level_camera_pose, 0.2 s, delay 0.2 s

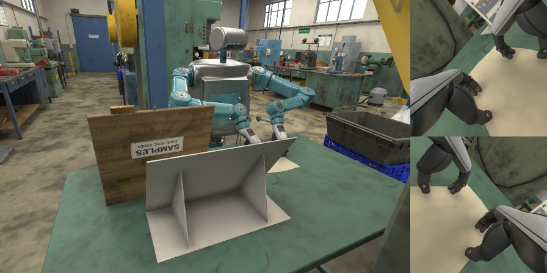R 234 487 938, 0 100 -1, 58 -1 -82, 50, tips 14 14 124, 21 79 126, 4 79 125. L 371 487 990, 0 100 0, -22 0 97, 49, tips 15 -15 124, 21 -79 125, 4 -79 125. Base. Camera 502, 1 38 92, 100 -2 0
R559622485500600499558499418050t500500500i500500500m500500500 L593622497500600500478500597049t500500500i500500500m500500500 B500500500

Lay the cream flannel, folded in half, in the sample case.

R558623485500600499558499418050t502500501m501501500 L593623498500600500478500597050t499501501m501500501
